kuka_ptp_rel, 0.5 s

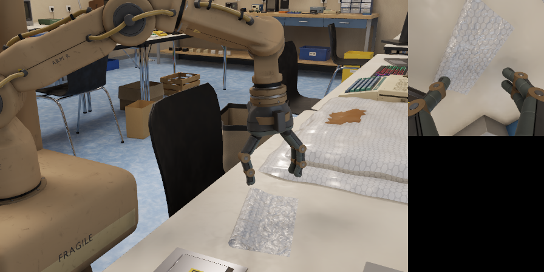R joints -41 55 52 -27 80 -27, 401 274 828, 12 1 -99, 69 72 9, 69, tips 0 -42 122, 10 41 123, -10 41 123. Torso joints 341. Camera 622 -366 1122, -46 83 -32, 87 49 0

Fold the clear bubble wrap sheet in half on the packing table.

PTP_REL {A1 -6.82, A2 -13.44, A3 14.53, A4 -2.02, A5 -3.55, A6 17.93}
GRIP(69.6)
